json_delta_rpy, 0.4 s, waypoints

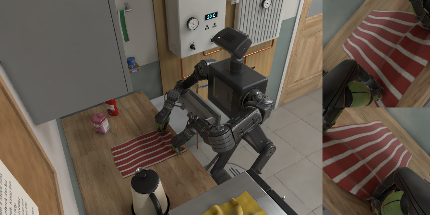R 385 -173 925, 1 2 -100, 96 27 2, 0, tips 13 46 121, 17 58 126, 3 55 125, -12 50 121, -27 52 109. L 388 16 927, 0 0 -100, -95 30 0, 0, tips 15 -47 124, 21 -52 126, 6 -46 125, -12 -47 122, -28 -49 109. Base. Camera 802 875 2002, -29 -73 -62, -90 43 -9

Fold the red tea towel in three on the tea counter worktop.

{"right": {"position": {"x": -0.1, "y": -0.2, "z": -1.4}, "rotation": {"roll": -0.1, "pitch": 0.1, "yaw": 0.0}, "thumb": {"thumb_x": 5.9, "thumb_y": 23.9, "thumb_z": -12.6}, "index": {"index_x": 2.5, "index_y": -21.5, "index_z": -9.1}, "middle": {"middle_x": 1.0, "middle_y": -8.5, "middle_z": -3.7}, "ring": {"ring_x": 0.0, "ring_y": -0.1, "ring_z": 0.0}, "little": {"little_x": -0.1, "little_y": -0.1, "little_z": 0.0}}, "left": {"position": {"x": -4.7, "y": 0.9, "z": 1.8}, "rotation": {"roll": -0.6, "pitch": -1.6, "yaw": 0.0}, "grip": 0.28, "thumb": {"thumb_x": 0.3, "thumb_y": 22.8, "thumb_z": -0.2}, "index": {"index_x": 1.1, "index_y": -17.8, "index_z": -0.1}, "middle": {"middle_x": -1.4, "middle_y": -22.4, "middle_z": 1.2}, "ring": {"ring_x": -1.0, "ring_y": -21.8, "ring_z": 0.0}, "little": {"little_x": -0.1, "little_y": -22.0, "little_z": 0.6}}}
